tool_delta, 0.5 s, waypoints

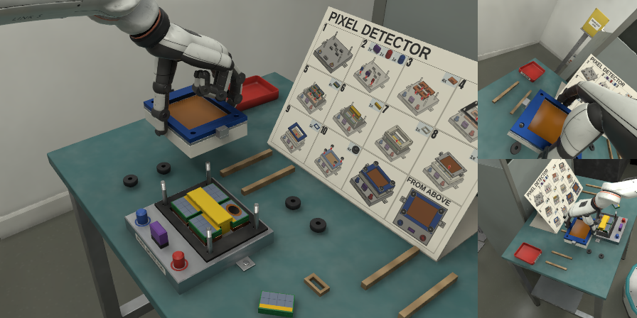R -86 476 799, 0 100 -1, 81 0 59, 114, tips 21 -5 177, 34 130 178, 8 131 178, -14 61 79, -31 59 72. Base. Camera 611, -1 59 81, 100 2 0

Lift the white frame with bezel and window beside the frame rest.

R639569511500501500485t499522502i500488501m499489499r499500500l501500500 B500500500
